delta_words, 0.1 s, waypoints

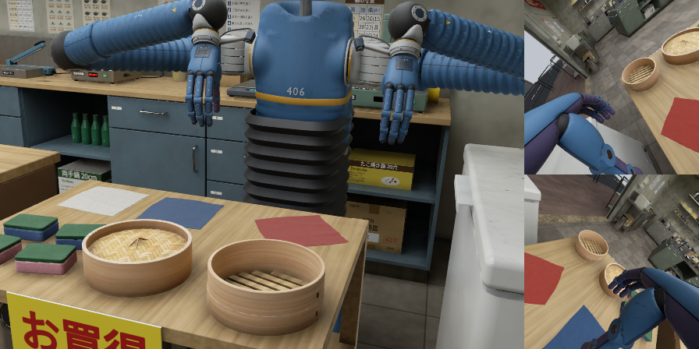R -108 223 1176, 6 100 7, -12 8 -99, 99, tips 15 -15 141, 23 99 142, 6 99 142, -11 99 137. L 266 226 1074, -7 100 6, 16 -4 99, 99, tips 15 15 141, 23 -98 142, 6 -98 142, -10 -99 137. Camera 1229, 1 30 96, 100 -3 0

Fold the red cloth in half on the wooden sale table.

R right 34 down 35 near 19 tipaway 2 ccw 6 tipright 2 close 16t500509501i500489500m500490500r500490500 L left 25 down 34 away 15 tipaway 2 ccw 5 tipleft 2 close 16t500491501i500510500m500510500r500510500
